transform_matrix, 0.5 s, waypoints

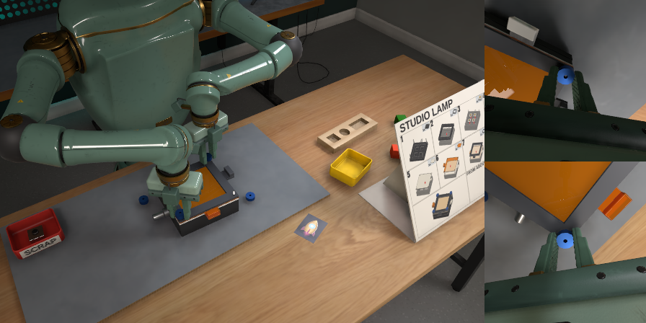R 540 -186 86, 0 0 -100, 76 65 0, 22. L 426 -23 87, -1 0 -100, -8 100 0, 22. Base. Camera 1107 -466 828, -56 46 -69, 64 77 -1
right matrix: -0.650 0.760 -0.002 0.540 0.760 0.650 0.000 -0.186 0.002 -0.002 -1.000 0.086; gripper: 0.022
left matrix: -0.997 -0.081 -0.006 0.426 -0.081 0.997 -0.003 -0.023 0.007 -0.003 -1.000 0.087; gripper: 0.022
base: 0.000 0.000 0.000

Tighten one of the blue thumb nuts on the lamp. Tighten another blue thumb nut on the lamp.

right matrix: 0.460 0.888 0.003 0.540 0.888 -0.460 -0.006 -0.186 -0.004 0.005 -1.000 0.087; gripper: 0.000
left matrix: -0.444 0.896 -0.016 0.424 0.896 0.444 -0.004 -0.022 0.004 -0.016 -1.000 0.086; gripper: 0.000
